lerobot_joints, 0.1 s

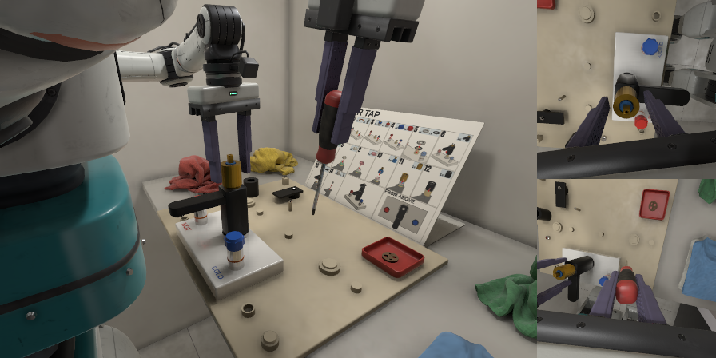R joints 115 42 -90 109 -62 88 -111, 395 -111 303, 0 21 -98, 0 -98 -21, 29. L joints 87 33 -76 124 95 -102 15, 333 99 191, 1 0 -100, -98 -22 -1, 62. Torso joints 353. Base. Camera 117 -397 382, 49 79 -36, 85 -53 -2
{"right_j1.pos": 114.9, "right_j2.pos": 42.1, "right_j3.pos": -90.5, "right_j4.pos": 108.8, "right_j5.pos": -62.5, "right_j6.pos": 87.8, "right_j7.pos": -111.3, "right_grip.pos": 22, "left_j1.pos": 87.4, "left_j2.pos": 32.7, "left_j3.pos": -76.4, "left_j4.pos": 124.5, "left_j5.pos": 94.7, "left_j6.pos": -101.5, "left_j7.pos": 14.5, "left_grip.pos": 48, "t1.pos": 353.0, "forward.pos": 0.0, "left.pos": 0.0, "turn_left.pos": 0.0}

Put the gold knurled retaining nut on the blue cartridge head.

{"right_j1.pos": 114.9, "right_j2.pos": 42.1, "right_j3.pos": -90.4, "right_j4.pos": 108.8, "right_j5.pos": -62.5, "right_j6.pos": 87.8, "right_j7.pos": -111.3, "right_grip.pos": 0, "left_j1.pos": 87.6, "left_j2.pos": 32.7, "left_j3.pos": -76.7, "left_j4.pos": 124.4, "left_j5.pos": 94.9, "left_j6.pos": -101.4, "left_j7.pos": 28.5, "left_grip.pos": 48, "t1.pos": 353.0, "forward.pos": -0.2, "left.pos": 0.0, "turn_left.pos": 0.0}
